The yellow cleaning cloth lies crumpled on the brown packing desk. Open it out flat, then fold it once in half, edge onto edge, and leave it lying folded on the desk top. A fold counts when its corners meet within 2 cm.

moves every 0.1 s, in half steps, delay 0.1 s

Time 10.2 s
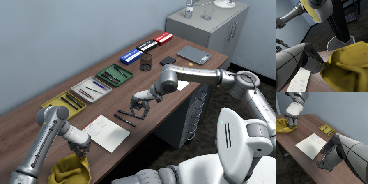C541 R503702439491598481408500540017t515527635i516574636m507547580r489543572e618658444 L443719395501600500401501511000t517457635i517441636m507452568r489454560e417679317

L517502505500472500500t506457475
L519502505502468500500t506457475e505506481
L519500507502466500500t506457475
L521502507500466500500t506457475
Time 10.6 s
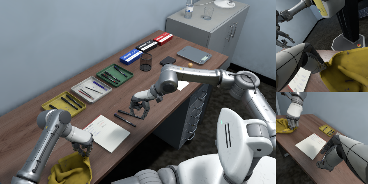C541 R503702439491598481408500540017t515527635i516574636m507547580r489543572e618658444 L447719397500600500400500490000t517457635i518441636m507451568r489453560e418681314

L521504509500466500500t506457475
L521506509502466500500t506457475
L521510507502466500500t506457475
L521516505502466500500t506457475
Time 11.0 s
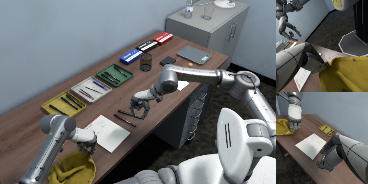C541 R503702439491598481408500540017t515527635i516574636m507547580r489543572e618658444 L451721399500600500406500466000t517457635i518441636m507451568r489453560e419683309

L521520507500466500500t506457475
L519526507500468500500t506457475
L519528507502470500500t506457475
L516522504502476500500t506457475e505502483
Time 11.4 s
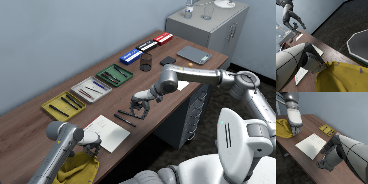C541 R503702439491598481408500540017t515527635i516574636m507547580r489543572e618658444 L455726401500600499417500444000t517457635i518441636m507451568r489453560e420685305

L510514502502486500500t506457475e503498492
L506506501502494500500t506457475
Lt506457475
Lt506457475
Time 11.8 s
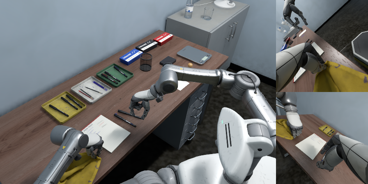C541 R503702439491598481408500540017t515527635i516574636m507547580r489543572e618658444 L456729402500600500423500437000t517457635i518441636m507451568r489453560e421686302

Lt506457475
L503498496t506457475
L509498495500506500500t506457475
L519498493500512500500t506457475
L531498493500518500500t506457475
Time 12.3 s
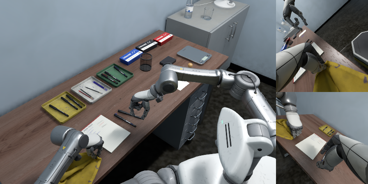C541 R503702439491598481408500540017t515527635i516574636m507547580r489543572e618658444 L457729402500600500422501438000t517457635i518441636m507451568r489453560e421686302

L538496492500524500500t506457475
L534496491500522500500t506457475
L526496492500516500500t506457475
L515498494500508500500t506457475
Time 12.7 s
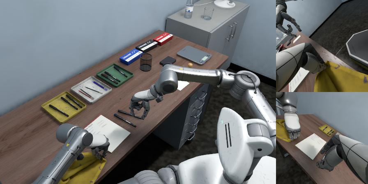C541 R503702439491598481408500540017t515527635i516574636m507547580r489543572e618658444 L463729400500600500413500450000t517457635i518441636m507451568r489453560e420685306

L507498497500504500500t506457475
Lt506457475
Lt506457475
R503498496 Lt506458476i509543474
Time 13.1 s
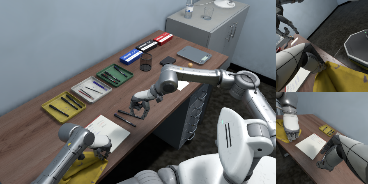C541 R503702439491598481408500540017t515527635i516574636m507547580r489543572e617658444 L465729400500600500411500454000t517457635i518441636m507451568r489453560e420685307

R499498494 L502492498t503470485i506532483m500500502r500501502
R495500491 L502486498t500495496i501506496m500501505r500501506
R490502486500502500500 L500478498t498513499i499487499m500503509r501504508
R487504480500504500500 L500472500t497516500i498484499m500501505r500503508
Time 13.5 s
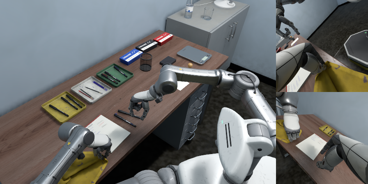C541 R502703438491598481408500540017t515527635i516574636m507547580r489543572e617658444 L465727400500600500411500454000t517458634i518440636m507452571r489455564e420684307

R482506475500504500500 L496466499t497517501i498483500m500500502r500501505
R477508468500504500500 L490464497500498500500t499507500i499493500m500500502r500499503
R464512456498506500500 L470464495500494500500t500501500i500499500m500501504
R452516442498510502500 L446466496500492500500i500502500
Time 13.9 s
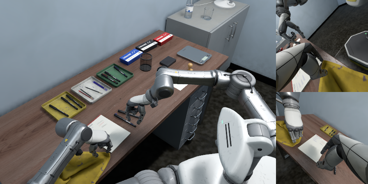C541 R497705433491598481410500543017t515527635i516574636m507547580r489543572e612657443 L463720400500600500412500453019t515474634i516424635m507454577r489457571e419683307

R440520430500512502500 L424470494500490500500m500500502e504500486
R437522426500512502500 L412478495500488500500m500499501e504498486
R437522424500510502500 L404488493498486502500
R439520426500510502500 L400496495498486502500m500499501
